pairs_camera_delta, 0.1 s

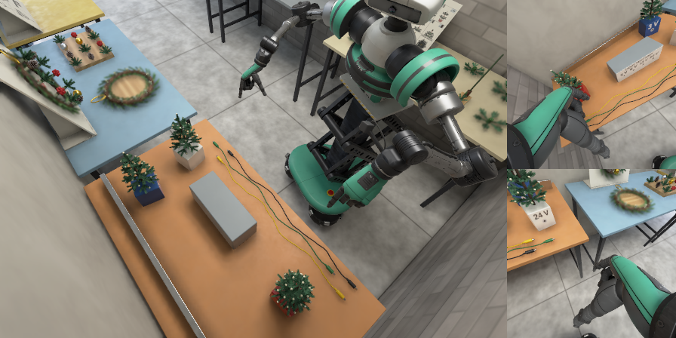R -7 -340 1245, 16 86 49, -96 2 27, 72, tips 15 -12 123, 16 105 124, 6 44 74, -10 40 66, -22 39 60. L 261 67 778, 0 33 94, 78 -59 21, 72, tips 15 12 123, 16 -106 124, 6 -44 74, -10 -40 67, -21 -39 59. Base. Camera 1776, 2 -52 -85

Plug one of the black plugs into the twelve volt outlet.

R: position x=+0 y=+0 z=+0 grip=+1 thumb thumb_x=+0 thumb_y=+0 thumb_z=+0 index index_x=+0 index_y=+0 index_z=+0 middle middle_x=+0 middle_y=+0 middle_z=+1 ring ring_x=+0 ring_y=+0 ring_z=+0 little little_x=+1 little_y=+0 little_z=+0 | L: position x=-37 y=+8 z=+90 rotation rx=+4.8 ry=-3.9 rz=-4.8 grip=+1 thumb thumb_x=+0 thumb_y=+0 thumb_z=+0 index index_x=+0 index_y=+0 index_z=+0 middle middle_x=+0 middle_y=+0 middle_z=+0 ring ring_x=+0 ring_y=+0 ring_z=+0 little little_x=+0 little_y=+0 little_z=+0 | base forward=+0 left=+0 turn_left=+0.0
